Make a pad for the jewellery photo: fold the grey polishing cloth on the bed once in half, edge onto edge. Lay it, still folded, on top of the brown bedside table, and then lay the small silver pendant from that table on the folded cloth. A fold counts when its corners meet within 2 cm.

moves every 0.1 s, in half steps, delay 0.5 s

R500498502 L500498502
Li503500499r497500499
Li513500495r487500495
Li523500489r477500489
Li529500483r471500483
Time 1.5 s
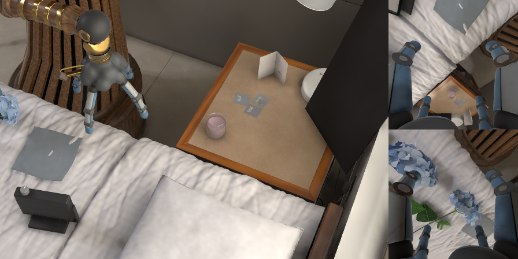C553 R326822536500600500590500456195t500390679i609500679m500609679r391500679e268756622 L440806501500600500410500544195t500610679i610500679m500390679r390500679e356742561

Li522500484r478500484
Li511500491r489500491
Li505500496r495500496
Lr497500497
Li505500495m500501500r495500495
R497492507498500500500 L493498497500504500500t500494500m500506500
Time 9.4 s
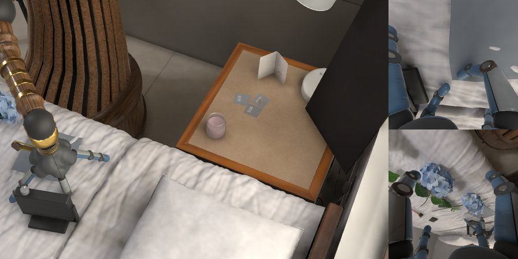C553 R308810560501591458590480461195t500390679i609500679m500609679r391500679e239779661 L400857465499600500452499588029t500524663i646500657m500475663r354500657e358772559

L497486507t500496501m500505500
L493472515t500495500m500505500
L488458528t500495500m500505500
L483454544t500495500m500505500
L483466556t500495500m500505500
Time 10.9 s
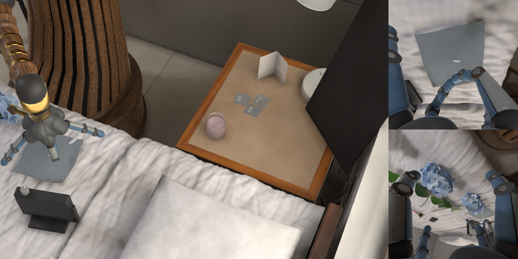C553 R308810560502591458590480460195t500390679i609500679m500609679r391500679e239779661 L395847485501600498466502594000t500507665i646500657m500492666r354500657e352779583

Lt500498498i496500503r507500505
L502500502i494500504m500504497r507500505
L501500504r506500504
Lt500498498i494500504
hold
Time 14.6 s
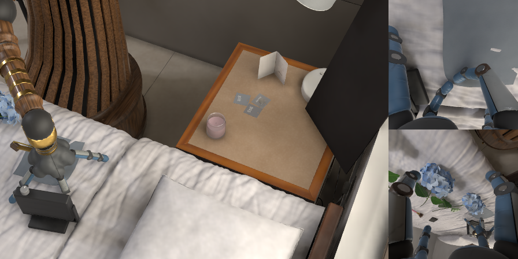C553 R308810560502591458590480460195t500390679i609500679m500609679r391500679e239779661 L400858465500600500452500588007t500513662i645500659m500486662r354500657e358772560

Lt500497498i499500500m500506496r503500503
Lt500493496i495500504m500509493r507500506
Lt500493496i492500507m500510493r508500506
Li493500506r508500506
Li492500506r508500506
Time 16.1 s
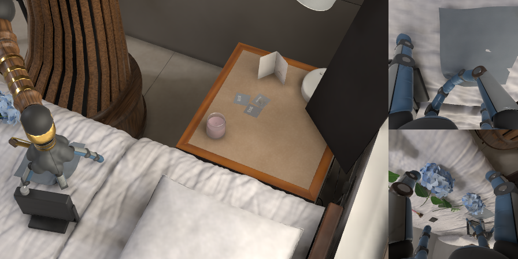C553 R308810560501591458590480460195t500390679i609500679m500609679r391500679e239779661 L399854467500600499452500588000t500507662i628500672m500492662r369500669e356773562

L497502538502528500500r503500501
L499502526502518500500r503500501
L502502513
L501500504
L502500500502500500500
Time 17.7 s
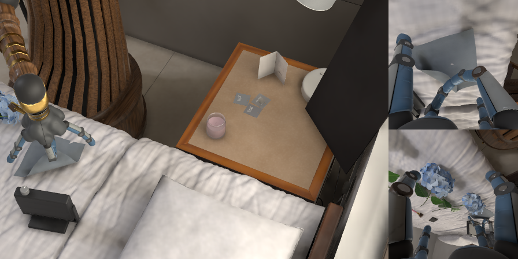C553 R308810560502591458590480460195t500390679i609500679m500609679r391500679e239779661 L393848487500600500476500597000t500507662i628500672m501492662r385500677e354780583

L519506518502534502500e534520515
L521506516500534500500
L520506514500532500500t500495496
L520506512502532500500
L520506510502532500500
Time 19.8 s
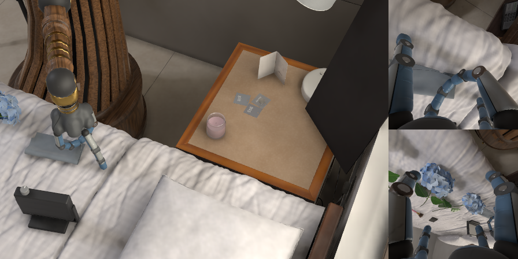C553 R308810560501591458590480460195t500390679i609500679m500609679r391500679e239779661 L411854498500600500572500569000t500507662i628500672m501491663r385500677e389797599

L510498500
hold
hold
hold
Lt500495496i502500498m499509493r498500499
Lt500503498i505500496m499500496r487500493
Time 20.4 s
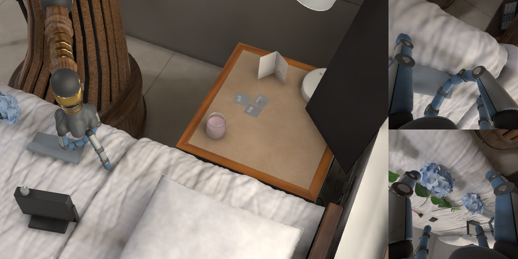C553 R308810560501591458590480461195t500390679i609500679m500609679r391500679e239779661 L414854498500600500572500569000t500507662i628500672m501491663r385500677e391797599

Lt500512500i514500490m499490499r474500485
Lt500515501i514500490m499486501r478500487
Lr484500488
Lr492500493
Li505500496
Li505500495m500499500
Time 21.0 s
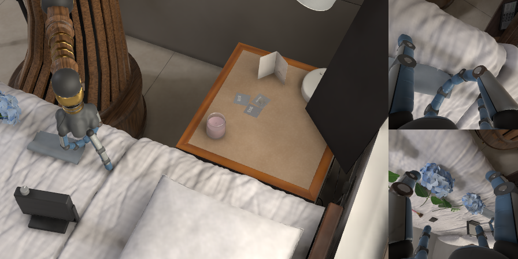C553 R308810560501591458590480460195t500390679i609500679m500609679r391500679e239779661 L414854498500600500572500569000t500509661i627500672m501492661r377500673e391797598

Li505500495r496500496
Li505500496
L502494502i503500497r496500496
L502484502i505500496
L500468502i502500498
L498450502
L493440503500498500500
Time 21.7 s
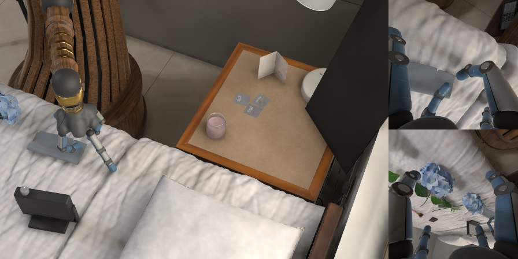C553 R308810560501591458590480460195t500390679i609500679m500609679r391500679e239779661 L414854498500600500572500569025t500523663i641500662m500478663r357500660e391797598

L485440503500492500500e481494484
L481452502500484500500
L487472502500474500500
L494488501500468500500
L496492501500466500500
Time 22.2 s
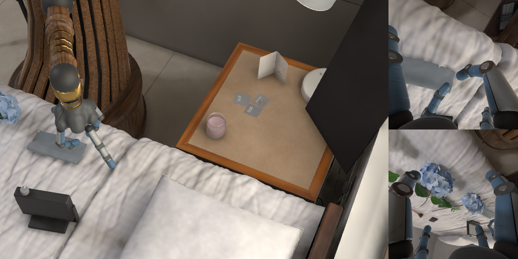C553 R308810560501591458590480460195t500390679i609500679m500609679r391500679e239779661 L414847498500600500572500569026t500523663i646500658m500478663r357500660e392797597

L496492501500464500500
L496492501500464500500
L493492503500466500500
L493492503500466500500
L494492501500466500500e458482488
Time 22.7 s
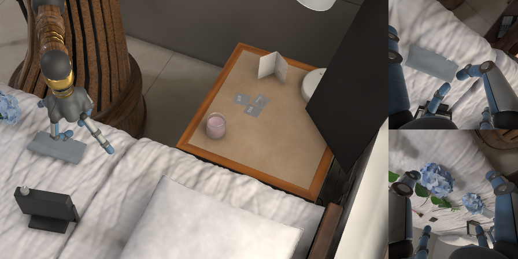C553 R308810560501591458590480460195t500390679i609500679m500609679r391500679e239779661 L411837498500600499558500582026t500523663i646500658m500478663r357500660e384795594

L494492501500466500500e458480486
L494492501500466498500
L496492501500466498500e456478485
L493492503500466500500e439466480
L491492502500466500500e437460478
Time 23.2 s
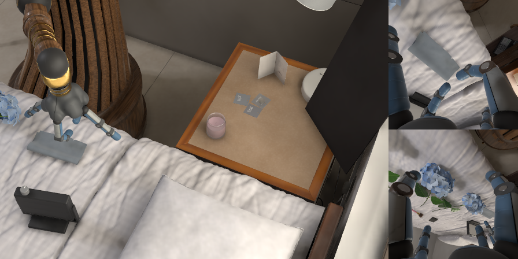C553 R308810560501591458590480460195t500390679i609500679m500609679r391500679e239779661 L409835498500600499527501596026t500523663i646500658m500478663r357500660e374791592

L492492500500466500500e450466482
L494492501500466498500
L493494503500466498500
L492494500500464500500
L492492500500466500500
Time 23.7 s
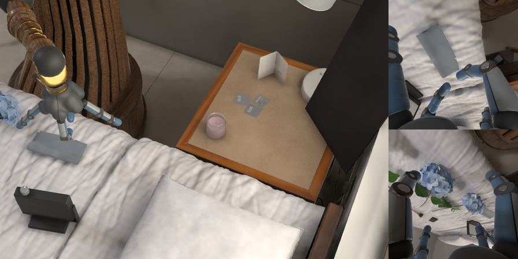C553 R308810560501591458590480460195t500390679i609500679m500609679r391500679e239779661 L407833498500600500494500600026t500523663i646500658m500478663r357500660e360785588

L492492500500466500500
L492494500500466500500
L493494503500466500500
L491494502500466500500
L492492500500466500500
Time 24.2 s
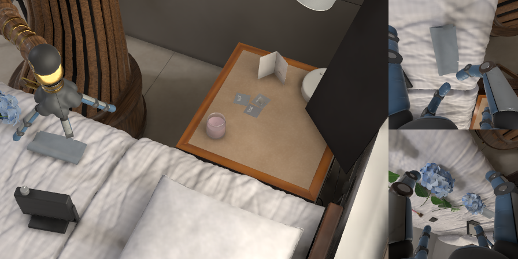C553 R308810560501591458590480460195t500390679i609500679m500609679r391500679e239779661 L405831498500600500460500592026t500523663i646500658m500478663r357500660e349777584

L492492500500466500500
L492494500500466500500
L492494500498466498500
L492494500500466498500e491494502
L492494500500468500500e501504504
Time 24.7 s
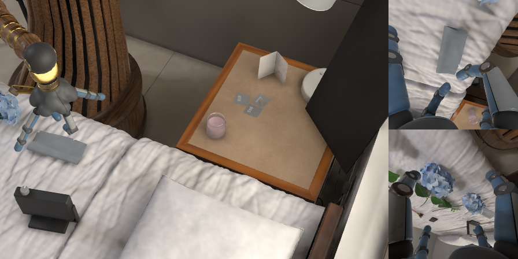C553 R308810560501591458590480460195t500390679i609500679m500609679r391500679e239779661 L402830498500600500435500576026t500523663i646500658m500478663r357500660e342770582

L494496501500472500500e501502504
L496496501500476502500e501502504
L498496502500482502500
L498498502500490500500
L500498502500496500500
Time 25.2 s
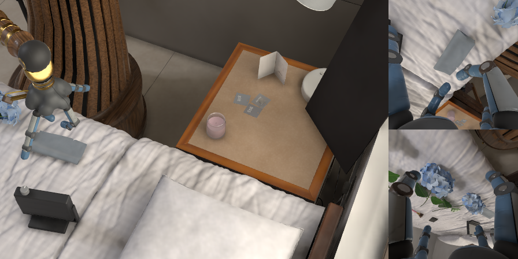C553 R308810560502591458590480460195t500390679i609500679m500609679r391500679e239779661 L399828498501600500412501547026t500523663i646500658m500478663r357500660e336764580

hold
hold
L502500500
hold
hold
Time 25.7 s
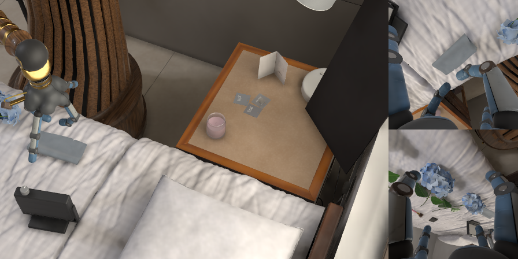C553 R308810560502591458590480460195t500390679i609500679m500609679r391500679e239779661 L398827498500600500404500528026t500523663i646500658m500478663r357500660e336764581

L502500500
L502500498
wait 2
L511516496m500499500
L523534488500498500500
L532550480
L538562475
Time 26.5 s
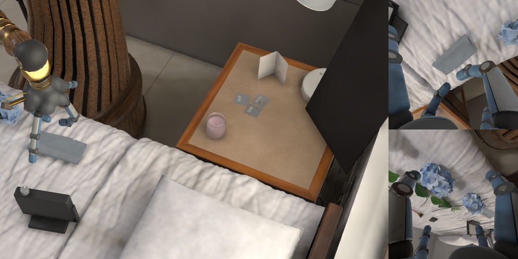C553 R308810560502591458590480461195t500390679i609500679m500609679r391500679e239779661 L398827497500600500404500528026t500523663i646500658m500478663r357500660e336764581

L541570475498498500500
L537572477
L528570483
L516564491
L509550498
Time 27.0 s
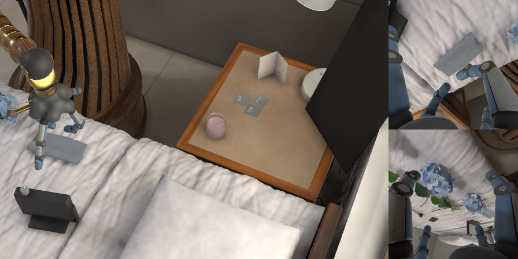C553 R308810560502590457590480461195t500390679i609500679m500609679r391500679e239779661 L402834495500600500404500527026t500523663i646500658m500477663r357500660e339766577

L502532500
L500514502
hold
L502502500
Lt500502502
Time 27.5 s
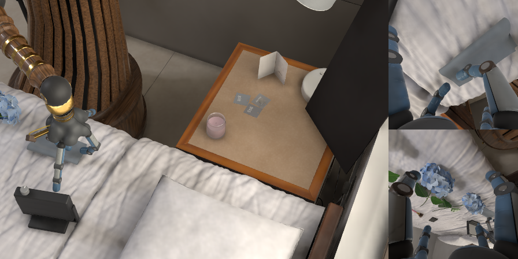C553 R308810560502591458590480461195t500390679i609500679m500609679r391500679e239779661 L410854489500600501403500526026t500523663i646500658m500477663r357500660e348772572

Lt500499501m500503500r497500497
L500504502t500497501m500505500
L498504502
L497504504t500502501m500505500
L497504504m500505500
L495502503
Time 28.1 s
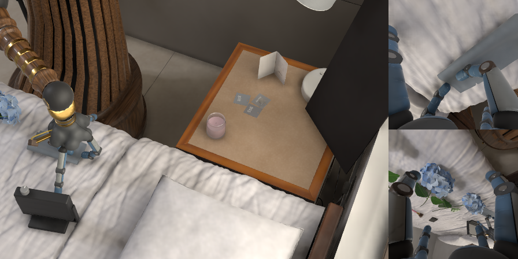C553 R308810560502591458590480461195t500390679i609500679m500609679r391500679e239779661 L410858489500600500403500526025t500522662i646500658m500477663r357500660e350773573

L493502503m500504501
L493502503m500504501
L493502503m500504501
L493502503m500504501
L493502503m500504501
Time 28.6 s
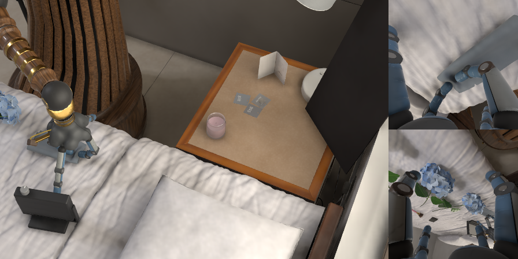C553 R308810560502591458590480461195t500390679i609500679m500609679r391500679e239779661 L409858489501600499403501526016t500520661i646500658m500484662r358500661e349773574

Lm500504501
Lm500505502
Lm500505502
Lt500501501m500501499
Lt500497499i496500504m500503496r499500499
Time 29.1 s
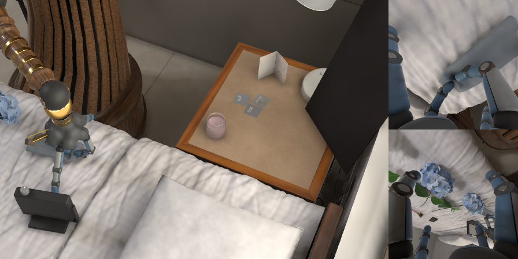C553 R308810560502591458590480460195t500390679i609500679m500609679r391500679e239779661 L407858490501600499403501526009t500521661i646500658m500491662r358500661e348773575

L500500502t500495498i492500506m500506493r503500502
L502486502t500495498i492500506r507500505
L502466500i492500506m500506495r507500505
L502444500i492500506r504500503
L504432501i492500505
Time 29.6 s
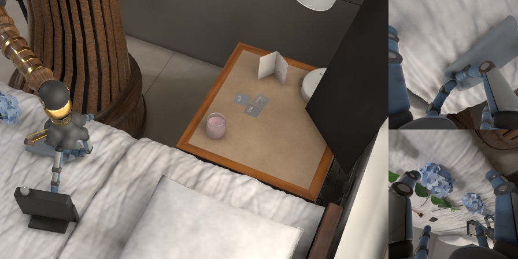C553 R308810560501591458590480460195t500390679i609500679m500609679r391500679e239779661 L407858490501600499403501526004t500521661i646500658m500497662r358500661e348773575

L506438499i492500505r499500499
L506454499i492500505
L504476501i492500505
L504492501i491500505r497500498
hold
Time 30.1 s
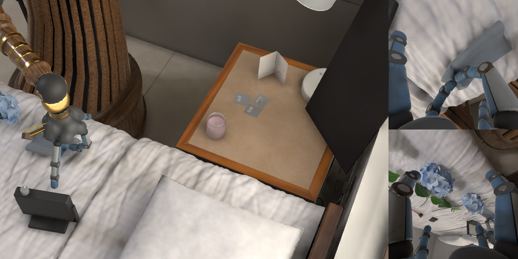C553 R308810560502591458590480461195t500390679i609500679m500609679r391500679e239779661 L407849490501600499403501526000t500518660i633500668m500498660r372500672e346771574

Li496500502
Li497500501
hold
L509488506i498500501
L522472512
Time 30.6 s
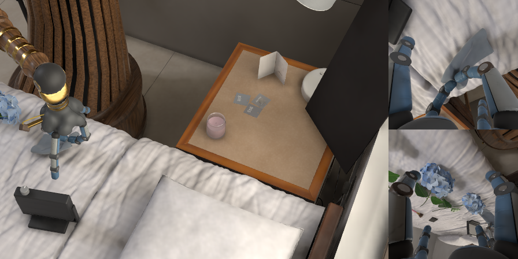C553 R308810560502591458590480461195t500390679i609500679m500609679r391500679e239779661 L408841490501600499403501526000t500518660i620500675m500498660r375500674e345769573

L539454520
L550438526e506494479
L559432532e510494471
L564432535e501478453
L574440537e487452430
L580448540e488434414
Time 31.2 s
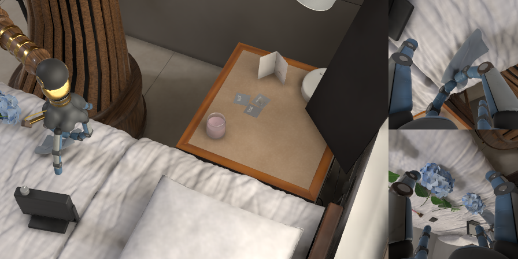C553 R308810560502591458590480461195t500390679i609500679m500609679r391500679e239779661 L411836491501600499403501526000t500518660i616500677m500498660r374500673e345769572

L585462545502502500500e506446418
L589476546502504498500e524464427
L592490549502506498500e543494445
L592500549502506498500e552494445
L594504549502506498500e557496446
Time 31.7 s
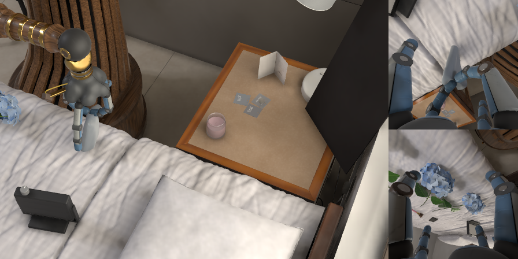C553 R308810560502590457590480461195t500390679i609500679m500609679r391500679e239779661 L426820499500600499403501526000t500518660i616500677m500498660r374500673e344764562

L591506546500506500500e567512458
L590506548500504498500e568504452
L590504548500504498500e571496451
L591504546500506498500e580512467
L592506549500506498500e585524482
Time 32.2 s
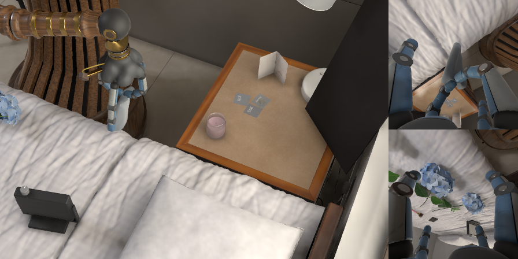C553 R308810560502590457590480461195t500390679i609500679m500609679r391500679e239779661 L451815511500600500405500530000t500518660i616500677m500498660r374500673e353756543

L590506548500504500500e584504467
L590506548498504500500e585492462
L591506546498506498500e588504478
L591506546500506498500e589516495
L590514540500506498500e589518503
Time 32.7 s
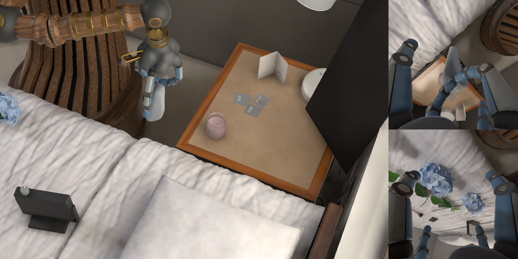C553 R308810560502591458590480461195t500390679i609500679m500609679r391500679e239779661 L479816525500600500407500536000t500518660i616500677m500498660r374500673e374758530

L592524530500506498500e586516507
L591536516e580512509
L587546503498502498500e574508508
L580556489e566504509
L572562477e557502511
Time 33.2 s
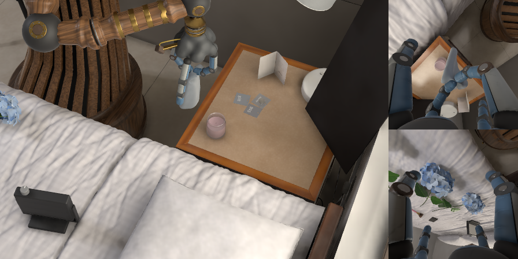C553 R308810560502591458590480461195t500390679i609500679m500609679r391500679e239779661 L504819538499600500409499541000t500518660i616500677m500498660r374500673e400760524

L565560472e548506515
L556558472e543514521
L548550475497500493500
L543544476494500489500
L541542477494500489500
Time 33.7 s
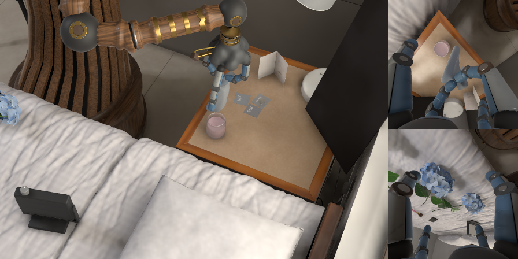C553 R308810560501591458590480461195t500390679i609500679m500609679r391500679e239779661 L528832539498600500410498544000t500518660i616500677m500498660r374500673e425762526

L539542477494500489500
L541540477494500489500
L541540477494500489500
L541540477494500489500
L539540477494498489500e526498511
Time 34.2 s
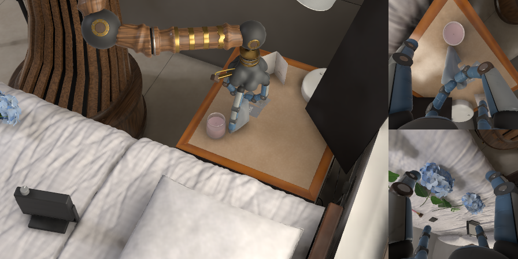C553 R308810560501591458590480461195t500390679i609500679m500609679r391500679e239779661 L543847532502600499410502544000t500518660i616500677m500498660r374500673e438764530

L539540477494498489500e529494510
L541540477494500491500
L541540477495500493500
L541540475
L537534477
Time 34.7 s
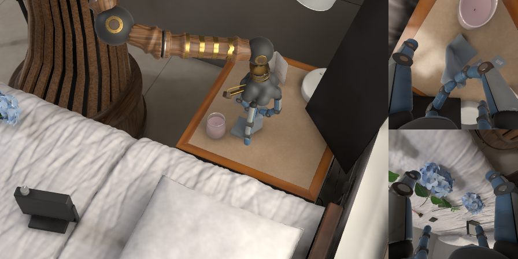C553 R308810560501591458590480461195t500390679i609500679m500609679r391500679e239779661 L555859526510599496411511544000t500518660i616500677m500498660r374500673e446765535

L530526481
L517516487
hold
hold
hold
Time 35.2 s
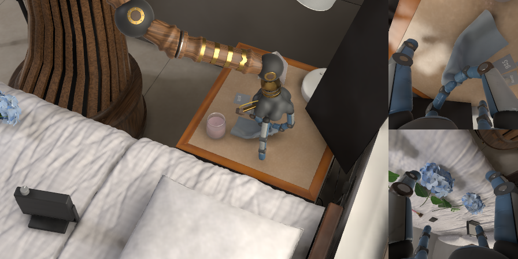C553 R308810560501591458590480461195t500390679i609500679m500609679r391500679e239779661 L567871521515599493411516543000t500518660i616500677m500498660r374500673e460763540

hold
hold
hold
hold
L498496502
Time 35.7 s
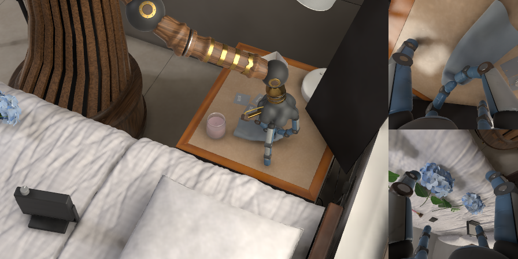C553 R308810560501591458590480460195t500390679i609500679m500609679r391500679e239779661 L571874518516598493411517543000t500518660i616500677m500498660r374500673e467761544

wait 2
Lr497500498
Lt500499499i505500498m500502497r495500496
Lt500504501i516500491m500489501r487500491
Lt500508502i517500490m500477502
Lt500508503i522500485m500477504r482500486
Lm500484503r488500490
Li511500491r492500493
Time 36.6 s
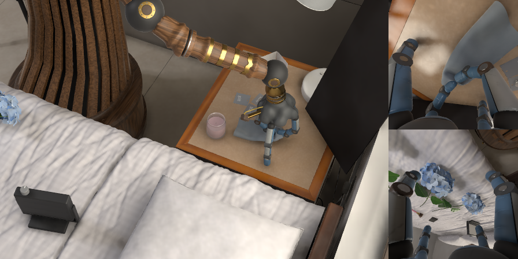C553 R308810560501591458590480460195t500390679i609500679m500609679r391500679e239779661 L570874518516598492411518543000t500518660i616500677m500498660r373500673e467761543

Lt500501500
Lr497500497
hold
Lr497500497
hold
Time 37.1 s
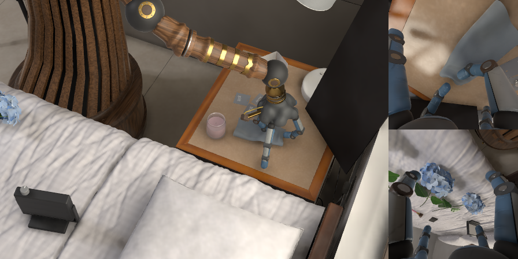C553 R308810560501591458590480460195t500390679i609500679m500609679r391500679e239779661 L571874518516598492411518543031t500526663i641500662m500476663r358500661e467761543

hold
L499490504
L499478504
L500460502
L498446502
L495438515500502500500e475492473
L490436533502506502500e472494474
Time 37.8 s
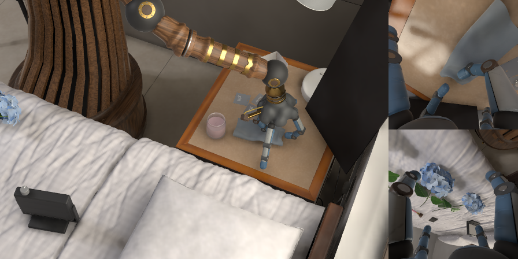C553 R308810560501591458590480460195t500390679i609500679m500609679r391500679e239779661 L571874518516598492411518543035t500527663i646500658m500473663r357500660e467761543

L488452542503514505500e482502490
L487476544505526505500e497508506
L486494552507532507500
L484500562507532507500
L481504568507532507500
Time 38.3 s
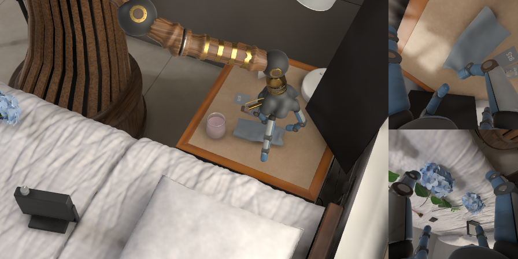C553 R308810560501591458590480460195t500390679i609500679m500609679r391500679e239779661 L570865519516598492411518543035t500527663i646500658m500473663r357500660e461760538

L480504570507532507500
L480504570507532507500
L478504569507532507500
L482504562505528505500e498518520
L486504552503524505500e499512516
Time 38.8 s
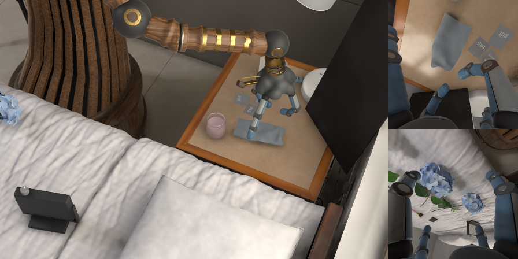C553 R308810560501591458590480460195t500390679i609500679m500609679r391500679e239779661 L566857533510599493424512564035t500527663i646500658m500473663r357500660e458763539

L488502542503518505500
L490502531504514503500
L494500519
L496498509502502502500
L500498502
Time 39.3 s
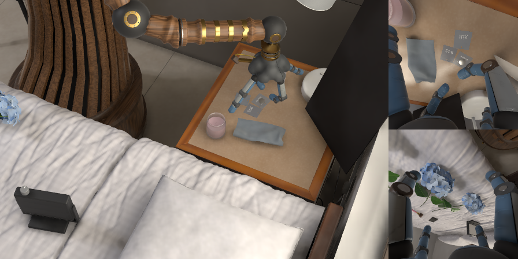C553 R308810560501591458590480460195t500390679i609500679m500609679r391500679e239779661 L561858551503600497446504584035t500527663i646500658m500473663r357500660e456770546

L500498500500500500500
hold
hold
L499514504500498500500
L499534504
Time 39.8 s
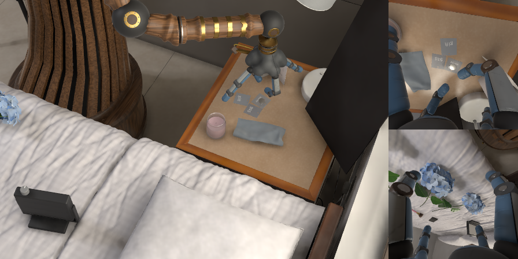C553 R308810560501591458590480460195t500390679i609500679m500609679r391500679e239779661 L558859558500600500456500590035t500527663i646500658m500473663r357500660e456772549

L500552502500498500500
L500562502500496500500
L500558502
L500544502e508502510
L498524502498500498500e504500503
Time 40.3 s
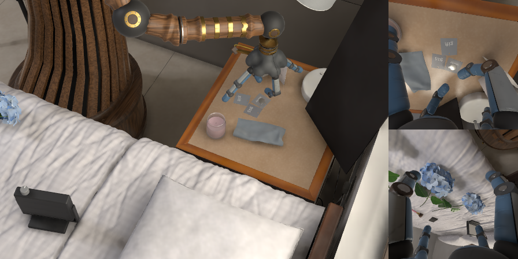C553 R308810560501591458590480460195t500390679i609500679m500609679r391500679e239779661 L559859558500600500456500590035t500527663i646500658m500473663r357500660e457772550

L500508500
hold
L500498502
hold
L500500502
